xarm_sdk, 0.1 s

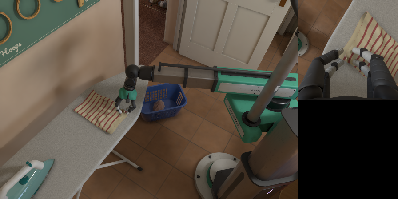R 207 758 928, -22 24 -95, 19 96 20, 21, tips 19 -19 146, 18 19 147, -18 19 147, -18 -19 147. Camera -599 818 2054, 60 -15 -79, -20 -98 3
arm.set_servo_cartesian([206.6, 758.1, 927.6, 167.8, -14.7, 171.7])
arm.set_gripper_position(144)
arm.move_thumb(18.6, -18.6, 146.4)
arm.move_index(18.4, 18.7, 146.6)
arm.move_middle(-18.4, 19.1, 146.8)
arm.move_ring(-18.4, -19.1, 146.8)

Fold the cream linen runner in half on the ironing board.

arm.set_servo_cartesian([206.6, 758.2, 904.8, 167.8, -14.7, 171.7])
arm.move_thumb(18.6, -19.4, 146.4)
arm.move_index(18.4, 18.6, 146.8)
arm.move_middle(-18.4, 19.5, 146.9)
arm.move_ring(-18.4, -19.2, 147.0)
